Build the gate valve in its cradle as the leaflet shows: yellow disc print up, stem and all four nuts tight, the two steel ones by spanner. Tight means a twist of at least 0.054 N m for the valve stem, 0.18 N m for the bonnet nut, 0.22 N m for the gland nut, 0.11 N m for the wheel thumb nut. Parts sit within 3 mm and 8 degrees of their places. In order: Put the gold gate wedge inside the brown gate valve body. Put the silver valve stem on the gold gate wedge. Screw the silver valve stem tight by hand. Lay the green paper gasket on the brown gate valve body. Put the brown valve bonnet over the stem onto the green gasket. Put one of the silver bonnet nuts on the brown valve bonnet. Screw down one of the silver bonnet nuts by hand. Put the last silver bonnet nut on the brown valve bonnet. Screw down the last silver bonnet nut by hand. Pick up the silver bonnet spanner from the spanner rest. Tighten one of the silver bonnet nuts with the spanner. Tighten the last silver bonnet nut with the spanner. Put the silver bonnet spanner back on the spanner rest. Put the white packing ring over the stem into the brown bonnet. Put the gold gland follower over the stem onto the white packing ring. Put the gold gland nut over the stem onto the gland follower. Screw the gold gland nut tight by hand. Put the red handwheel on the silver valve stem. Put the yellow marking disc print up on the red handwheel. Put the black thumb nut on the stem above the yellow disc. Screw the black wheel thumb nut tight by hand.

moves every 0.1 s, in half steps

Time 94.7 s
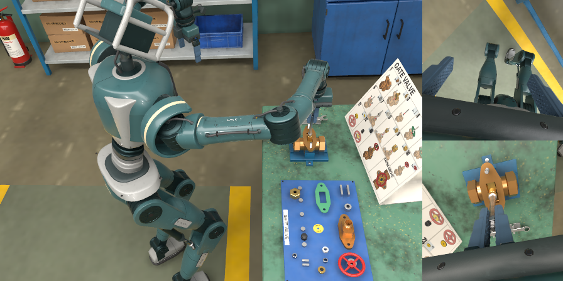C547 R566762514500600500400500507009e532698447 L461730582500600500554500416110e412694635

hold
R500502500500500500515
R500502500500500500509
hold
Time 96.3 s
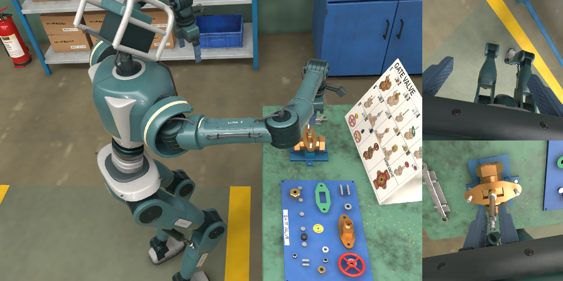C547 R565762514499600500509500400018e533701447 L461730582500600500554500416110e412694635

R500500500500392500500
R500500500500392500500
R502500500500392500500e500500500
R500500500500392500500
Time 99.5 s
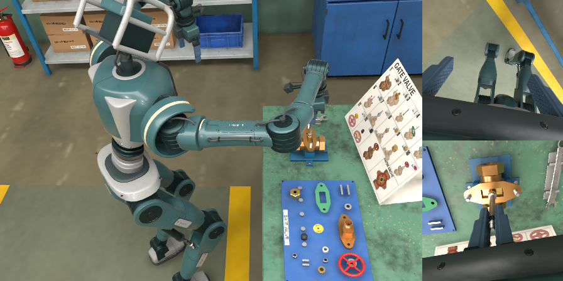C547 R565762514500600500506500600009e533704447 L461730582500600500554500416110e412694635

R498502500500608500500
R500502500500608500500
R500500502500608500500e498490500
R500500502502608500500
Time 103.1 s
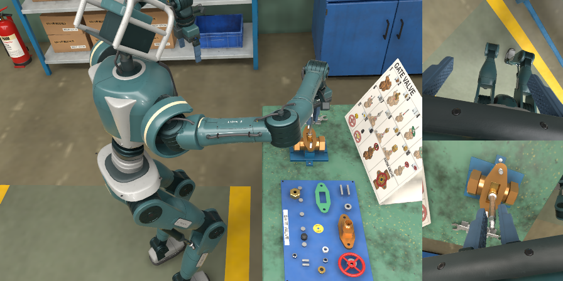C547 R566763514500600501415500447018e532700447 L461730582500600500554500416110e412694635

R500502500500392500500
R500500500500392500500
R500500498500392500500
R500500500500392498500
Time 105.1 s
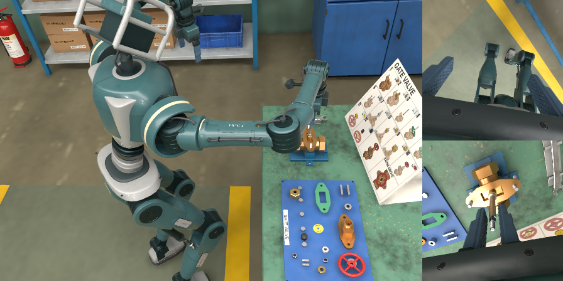C547 R565762514500600500512500599018e533705446 L461730582500600500554500416110e412694635

R500500500500392500500
R500500500500392500500
R500500500500392500500e500496502
R500502498500400500500
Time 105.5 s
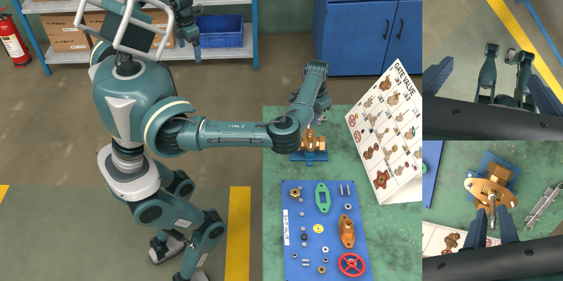C547 R565763514500600500437500577018e533705446 L461730582500600500554500416110e412694635

R500500500500438500500
R500500500500478500500
hold
R500500500500500500482
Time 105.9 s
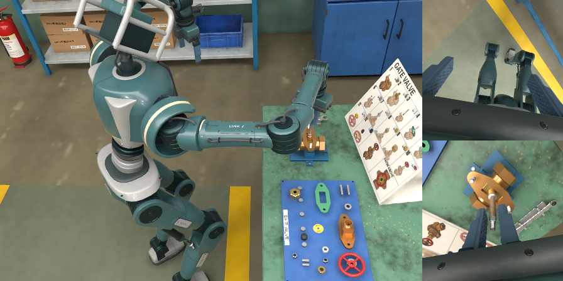C547 R565763514500600500424500564018e533705446 L461730582500600500554500416110e412694635

hold
hold
hold
R500500500500508500500
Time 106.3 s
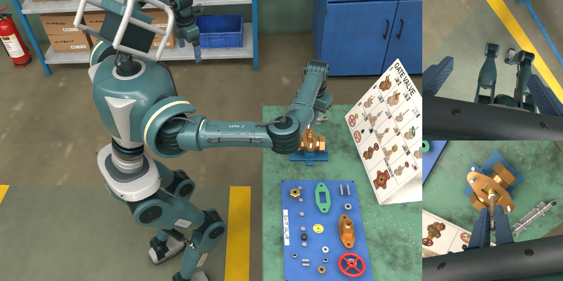C547 R565763514500600500424500565009e533705446 L461730582500600500554500416110e412694635

R500500500500544500500
R500500500500584500500
R500500500500604500500
R500502500500608500500
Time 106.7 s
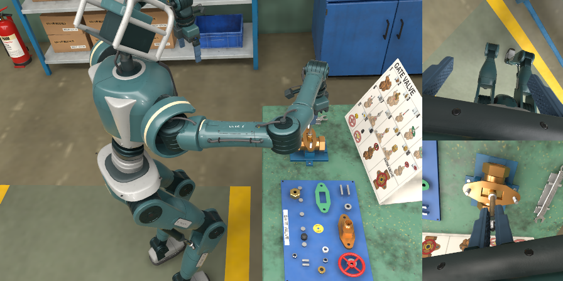C547 R565763514500600500476500597008e533706446 L461730582500600500554500416110e412694635

R500502500500608500500
R500502500500608500500e500494502
R500500500500608500500
R500500500500608500500
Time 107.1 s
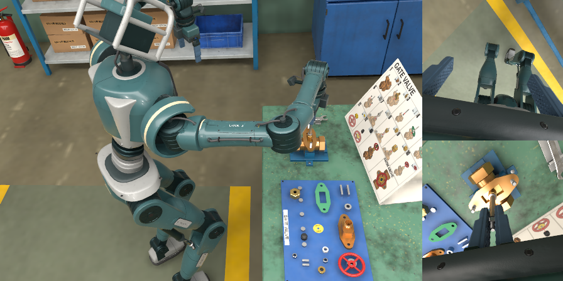C547 R565763514500600500553500585008e533705446 L461730582500600500554500416110e412694635

R500500500500608500500
R500502500500608500500e500490504
R500500500500608500500
R500500500500608500500
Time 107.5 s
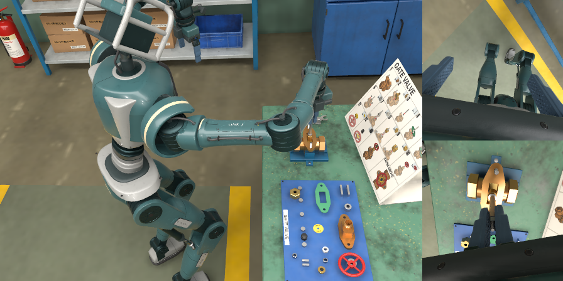C547 R565763515500600500598500520008e533703447 L461730582500600500554500416110e412694635

R500500500500608500500
R500500500500608500500
R500500500500608500500
R500500500500608500500e498490500
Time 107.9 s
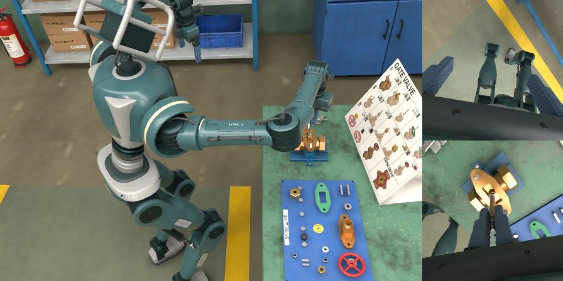C547 R565763515500600500582500443008e533703447 L461730582500600500554500416110e412694635

R500500500500608500500
R500500500500608500500
R500500500500608500500
R500500500500608500500
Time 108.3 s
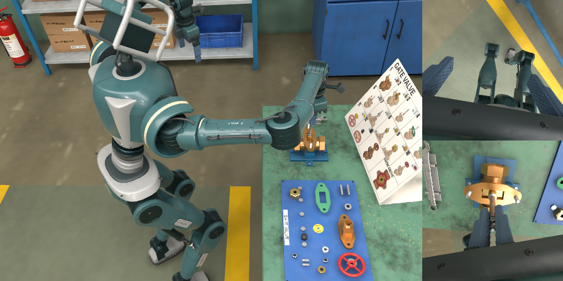C547 R566763515500600500516500401008e533702447 L461730582500600500554500416110e412694635

R500500500500608500500e498492498
R500500500500608500500
R500500500500608500500
R500500500500608500500
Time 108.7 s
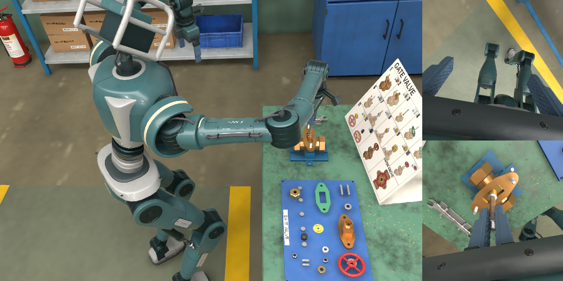C547 R566763514500600500439500420008e533701447 L461730582500600500554500416110e412694635

R500500500500608500500e498490502
R500500502500608500500
R500500502500608500500
R500500500500602500500
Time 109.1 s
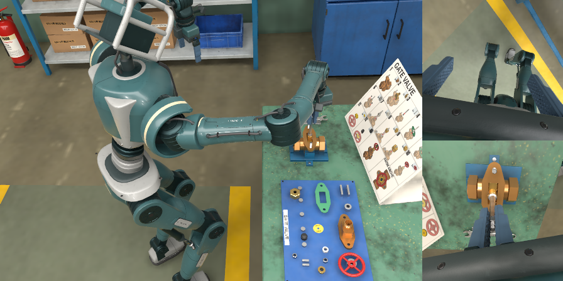C547 R566763514500600500402500479008e532699448 L461730582500600500554500416110e412694635

R500500500500564500500
hold
hold
R500500500500500500500
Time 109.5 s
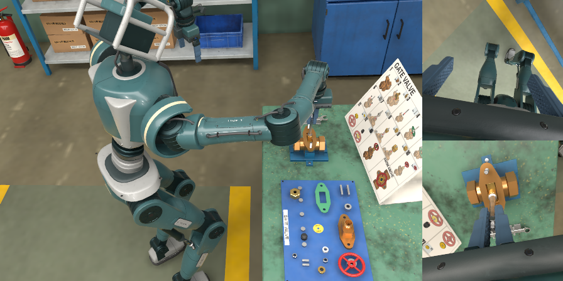C547 R566763514500600500400500507008e532699448 L461730582500600500554500416110e412694635

R500500500500500500514
R500500500500500500509
hold
hold
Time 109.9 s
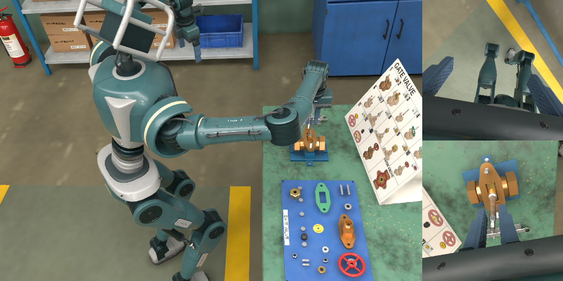C547 R566763514500600500400500507017e532699448 L461730582500600500554500416110e412694635

R500500500500494500500
R500500500500456500500
R500500500500414500500
R500500500500396500500e500502498
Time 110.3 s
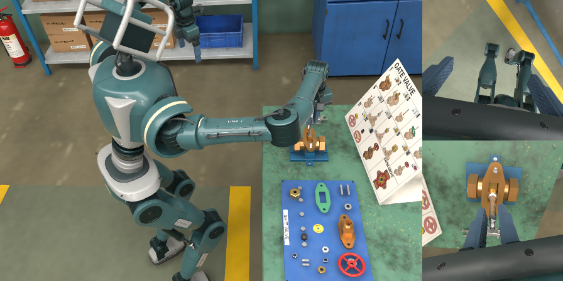C547 R566763514500600500406500465017e532700448 L461730582500600500554500416110e412694635

R500500500500392500500
R500500500500392500500
R500502500500392500500
R500500500500392500500
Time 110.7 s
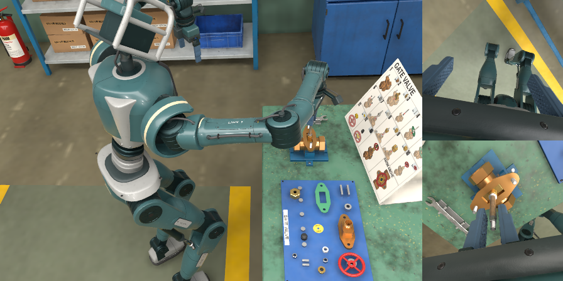C547 R566763515500600500460500408017e533701447 L461730582500600500554500416110e412694635

R500502500500392500500e500500500
R500502500500392500500
R500500500500392500500
R500500498500392500500
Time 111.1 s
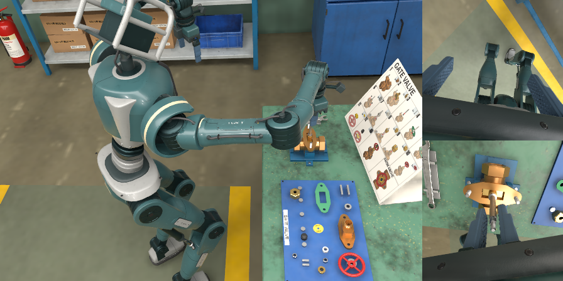C547 R566763515500600500539500408017e533702447 L461730582500600500554500416110e412694635

R500498500500392500500
R500498500500392500500
R500500500500392500500e500500500
R500502500500392500500
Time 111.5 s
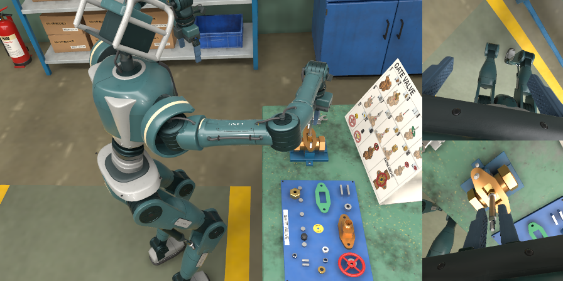C547 R565763515500600500593500464017e533703447 L461730582500600500554500416110e412694635

R500500500500392500500
R500500500500392500500
R500500500500392500500
R500500500500392500500e500500500
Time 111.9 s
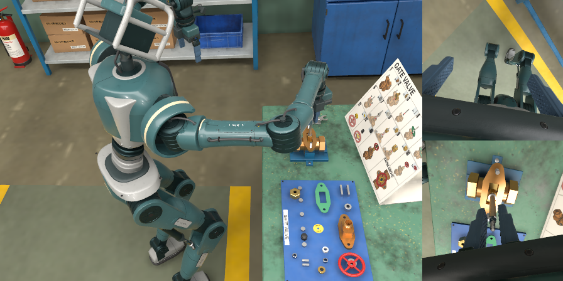C547 R565763514500600500590500543017e533704446 L461730582500600500554500416110e412694635

R500500500500392500500
R500498500500392500500
R500500500498392500500
R500500500498392500500
